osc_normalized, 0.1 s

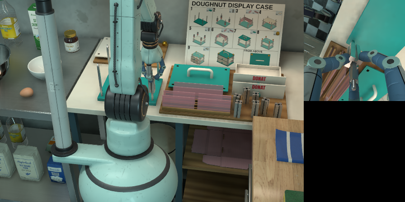R 310 -16 130, 2 1 -100, 100 -1 2, 19, tips 0 -15 144, 17 8 145, -17 9 145. Base. Camera -1045 -285 1088, 77 16 -61, 17 -98 -3

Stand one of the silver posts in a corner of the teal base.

[-0.002, 0.000, -0.040, 0.000, 0.000, 0.000, 0.94, 0.000, 0.000, 0.000, 0.000, 0.000, 0.000, 0.000, 0.000, 0.000, 0.000, 0.000, 0.000]
